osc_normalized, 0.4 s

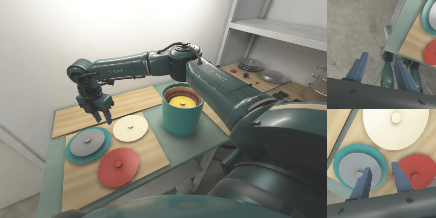R 535 -61 136, 0 -1 -100, -76 -66 1, 39. L 420 274 282, 0 0 -100, 0 -100 0, 50. Base. Head -35 42. Camera 98 -48 526, 61 -43 -67, -57 -82 0

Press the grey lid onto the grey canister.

[0.141, 0.461, -0.195, -0.010, 0.006, 0.282, 0.29, 0.000, 0.000, 0.000, 0.000, 0.000, 0.000, 0.08, 0.000, 0.000, 0.000, 0.000, 0.000]
